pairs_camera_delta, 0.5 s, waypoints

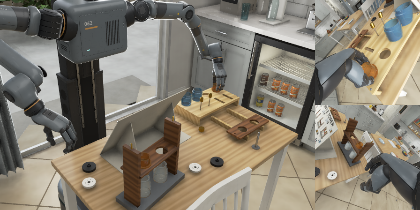R -317 125 1037, -4 86 51, 98 12 -13, 41, tips 17 18 124, 26 75 125, 6 76 125, -15 76 121. L 353 -113 1891, -4 86 51, -27 -50 82, 41, tips 17 -22 123, 26 -79 124, 6 -80 125, -13 -42 57. Base. Camera 937, 3 -86 -51

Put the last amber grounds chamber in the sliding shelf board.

R: position x=+0 y=+0 z=+0 grip=+1 thumb thumb_x=+0 thumb_y=+0 thumb_z=+0 index index_x=+0 index_y=+0 index_z=+0 ring ring_x=+0 ring_y=+0 ring_z=+0 | L: position x=+5 y=-50 z=-40 grip=-15 thumb thumb_x=+1 thumb_y=-11 thumb_z=-2 index index_x=-1 index_y=+5 index_z=-1 middle middle_x=+0 middle_y=+8 middle_z=-2 ring ring_x=+0 ring_y=+1 ring_z=+0 | base forward=+0 left=+0 turn_left=+0.0
